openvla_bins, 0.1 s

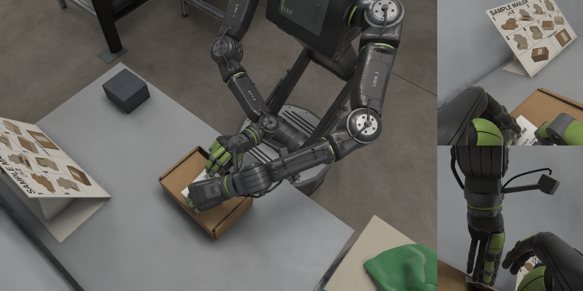R -11 77 1012, -64 76 10, -42 -23 -88, 34, tips 15 19 124, 24 68 125, 6 68 125, -10 40 63, -22 39 58. L -64 133 1006, -28 24 93, 92 -20 33, 0, tips 13 -48 121, 21 -51 126, 2 -47 124, -12 -47 119, -28 -53 109. Base. Camera 1801, -2 -53 -85

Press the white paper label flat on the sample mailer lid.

129 128 129 128 128 128 82 128 129 128 128 128 128 128 128 128 128 128 129 128 128 129 128 128 128 128 128 128 0 128 128 128 128 128 128 128 128 128 128 128 128 128 128 128 128 128 128
